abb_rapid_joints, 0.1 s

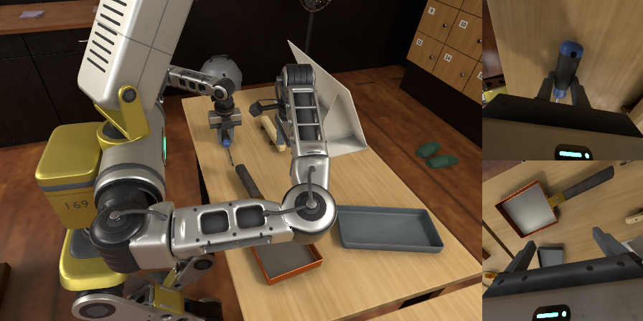R joints 94 9 -70 89 -87 111 -98, 403 15 215, 0 0 -100, 0 100 0, 110. L joints -19 78 9 129 74 -89 -51, 292 359 14, 0 0 -100, 100 4 0, 31. Torso joints 302. Base. Camera 177 -550 732, 14 73 -67, 98 -18 1
T_ROB_R: MoveAbsJ [93.5,8.6,-69.7,89.4,-86.5,110.8,-98.0], vmax, fine, tool0;
T_ROB_R: g_MoveTo 110.0;
T_ROB_L: MoveAbsJ [-19.2,77.9,8.9,129.2,74.4,-89.2,-51.3], vmax, fine, tool0;
T_ROB_L: g_MoveTo 31.3;
Set_torso [301.7];
Set_base [0.0,0.0,0.0];

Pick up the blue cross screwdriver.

T_ROB_L: g_MoveTo 21.0;
Set_base [-0.1,0.0,0.0];
